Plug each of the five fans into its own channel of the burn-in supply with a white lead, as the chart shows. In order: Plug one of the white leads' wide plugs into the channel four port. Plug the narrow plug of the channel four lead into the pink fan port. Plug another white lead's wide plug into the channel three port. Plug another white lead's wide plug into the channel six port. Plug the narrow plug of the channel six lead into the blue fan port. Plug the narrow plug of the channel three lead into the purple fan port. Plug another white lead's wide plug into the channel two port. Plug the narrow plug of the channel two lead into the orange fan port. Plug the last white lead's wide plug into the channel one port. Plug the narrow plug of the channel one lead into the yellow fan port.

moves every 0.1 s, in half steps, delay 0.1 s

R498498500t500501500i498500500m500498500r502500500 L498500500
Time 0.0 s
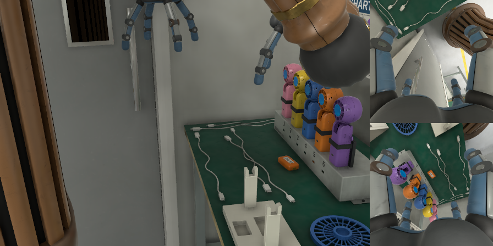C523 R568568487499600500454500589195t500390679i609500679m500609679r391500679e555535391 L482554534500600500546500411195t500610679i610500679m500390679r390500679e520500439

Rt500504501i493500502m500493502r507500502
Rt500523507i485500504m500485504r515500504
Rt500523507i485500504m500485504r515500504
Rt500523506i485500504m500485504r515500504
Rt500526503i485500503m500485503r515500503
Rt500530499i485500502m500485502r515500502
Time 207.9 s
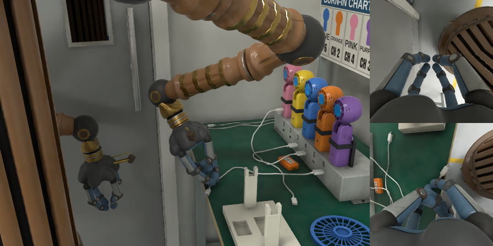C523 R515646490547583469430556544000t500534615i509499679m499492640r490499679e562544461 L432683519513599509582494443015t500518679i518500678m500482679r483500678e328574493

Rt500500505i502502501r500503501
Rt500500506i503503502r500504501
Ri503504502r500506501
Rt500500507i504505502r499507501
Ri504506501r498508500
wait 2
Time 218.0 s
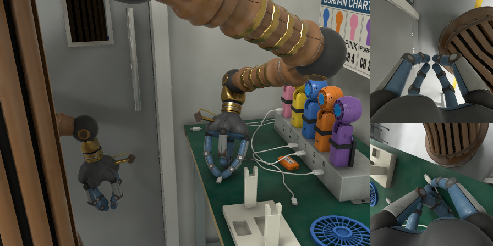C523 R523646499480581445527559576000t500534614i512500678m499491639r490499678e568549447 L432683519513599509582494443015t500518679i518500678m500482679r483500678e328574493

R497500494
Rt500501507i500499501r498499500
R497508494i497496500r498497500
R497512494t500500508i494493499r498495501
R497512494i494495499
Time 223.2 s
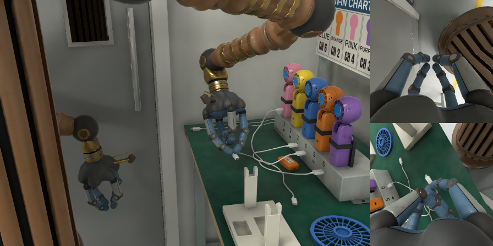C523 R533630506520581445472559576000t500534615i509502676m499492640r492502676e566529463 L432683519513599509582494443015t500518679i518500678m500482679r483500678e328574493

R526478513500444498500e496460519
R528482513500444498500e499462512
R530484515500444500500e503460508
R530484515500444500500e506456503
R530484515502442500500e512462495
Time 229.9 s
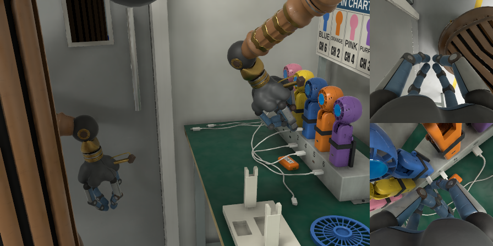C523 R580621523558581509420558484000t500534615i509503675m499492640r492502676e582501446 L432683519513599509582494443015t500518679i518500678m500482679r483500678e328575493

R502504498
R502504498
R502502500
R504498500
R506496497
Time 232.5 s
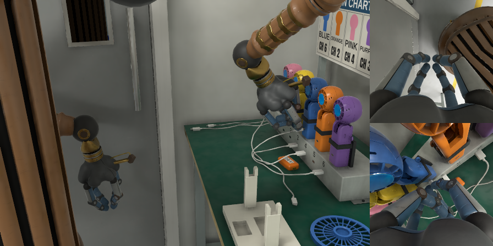C523 R583620524558581509420558484000t500534615i508504675m499492640r491502677e583501444 L432683519513599509582494443015t500518679i518500678m500482679r483500678e328575493

Rr494500501
Rt500500507i506498501r494499501
Ri508497502r494499500
Ri508497503r493498501
Rr494499501
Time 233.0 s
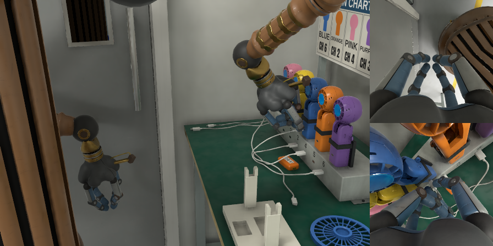C523 R583620524558581509420558484000t500534614i516502676m499492639r484502677e583501444 L432683519513599509582494443015t500518679i518500678m500482679r483500678e328575493

Rt500499505
Rt500499504
hold
Rt500500505r500499501
Rt500500506
R498498496
R489500495502504500500t500500507
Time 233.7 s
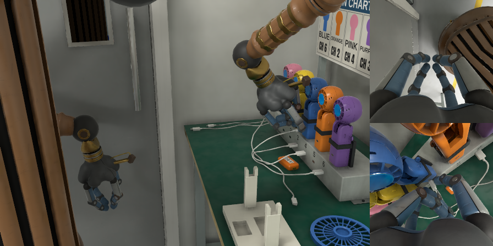C523 R583620524558581509420558484000t500534614i522500678m499491639r478500679e583501444 L432683519513599509582494443015t500518679i518500678m500482679r483500678e328575493

R481502496502506498500
R479502494502506498500
R479502494504506498500t500499505
Rt500499504
R496500496
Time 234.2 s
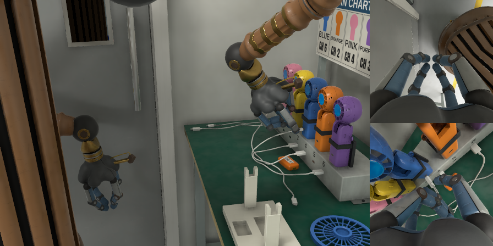C523 R579621523559580508421560489000t500534615i522500678m499492640r478500679e582503446 L432683519513599509582494443015t500518679i518500678m500482679r483500678e328575493

R500498496500502500500t500500505
Rt500500506
Ri498500501r502500500
Rt500500508
Rt500500507
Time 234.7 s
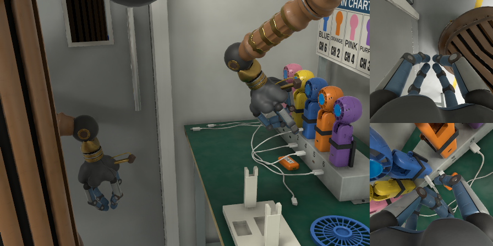C523 R579621523559580507421560490000t500534614i522500679m499491639r479500679e582504446 L432683519513599509582494443015t500518679i518500678m500482679r483500678e328575493

hold
Rt500499505
Rt500499504
hold
Rt500500505
Rt500500506
hold
Rt500500508
hold
Rt500500507
R500500498t500499505
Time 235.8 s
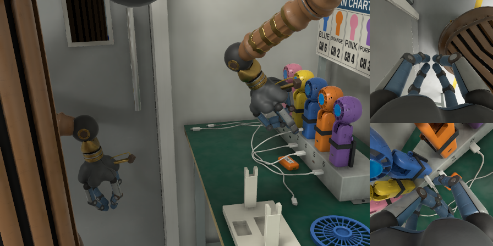C523 R579621523559580507421560490000t500534615i520500679m499492640r480500679e582504446 L432683519513599509582494443015t500518679i518500678m500482679r483500678e328575493

R500506500500504498500t500499504
R500510502500506496500
R500508502t500500505
Rt500500506
R500498496
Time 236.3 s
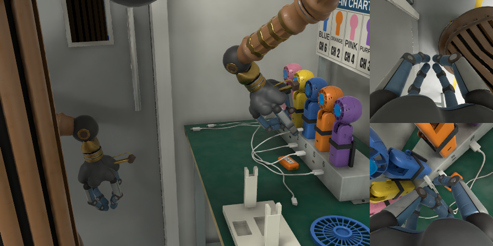C523 R579623523561579505421561492000t500534614i520500679m499491639r480500679e581506448 L432683519513599509582494443015t500518679i518500678m500482679r483500678e328575493

Rt500500507
hold
hold
Rt500500505i494500500r506500500
Rt500499504
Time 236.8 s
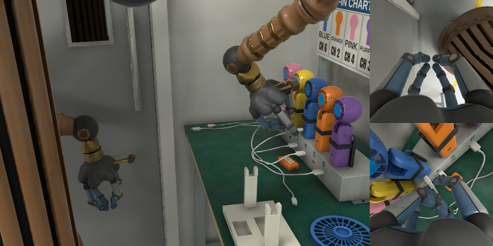C523 R579623523561579505421561492000t500534615i520500679m499492640r480500679e581506448 L432683519513599509582494443015t500518679i518500678m500482679r483500678e328575493

Ri494500499r506500499
Rt500500505i494500499r506500499
Rt500500506i495500499r506500499
hold
Rt500500507r502500500
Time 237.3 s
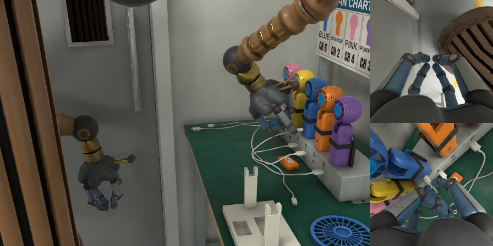C523 R579623523561579505421561492000t500534614i512500679m499491639r488500679e581506448 L432683519513599509582494443015t500518679i518500678m500482679r483500678e328575493

Rr502500500
Rr502501500
Rt500500505r503501500
Rt500499504r504501499
hold
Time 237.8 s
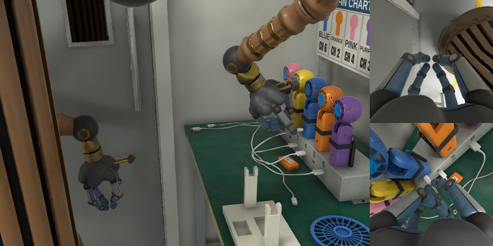C523 R579623523561579505421561492000t500534615i511501679m499492640r490500680e581506448 L432683519513599509582494443015t500518679i518500678m500482679r483500678e328575493

Rt500500505r503500498
Rt500500506r499500499
R502496498r496499500
R506494497t500500507r494499501
R506494497r496498500e500492500
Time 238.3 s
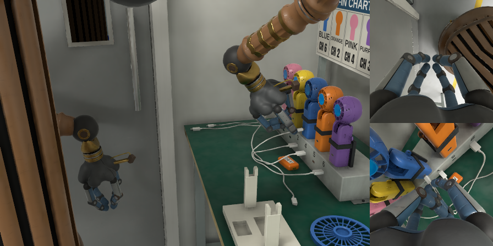C523 R579623523561579505421561492000t500534614i511501679m499491639r489500679e581506448 L432683519513599509582494443015t500518679i518500678m500482679r483500678e328575493

R506498497i499499500r498498500e497494506
R506498499t500500505i498498500r503498500e500500500
R506498499t500499504i498496500r506499499e500502500
Ri497494500r506500499
Rt500500505i496493499r506501499
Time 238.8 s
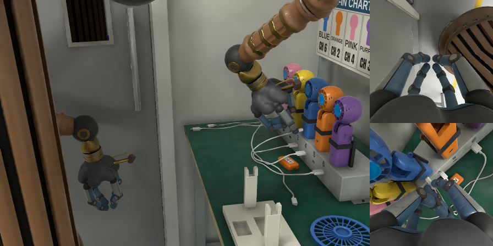C523 R581622524561579505421561492000t500534614i510500679m499491639r489499679e581504448 L432683519513599509582494443015t500518679i518500678m500482679r483500678e328575493

Rt500500506i499499499r502501500
Ri500503499r500501499
Rt500500507i506504501r494501501
Ri506503501r494500501
Ri506501501r494500501
